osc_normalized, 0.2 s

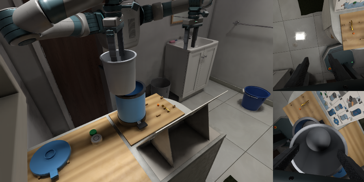R 450 -301 421, 1 -1 -100, 66 -75 1, 118. L 471 238 348, 1 -1 -100, -16 -99 0, 60. Base. Camera 968 -635 655, -64 53 -56, 66 75 -5

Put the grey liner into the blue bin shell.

[-0.078, 0.187, -0.085, 0.000, 0.000, 0.000, -1.00, 0.001, 0.004, -0.001, 0.000, 0.000, 0.000, 0.07, 0.000, 0.000, 0.000]
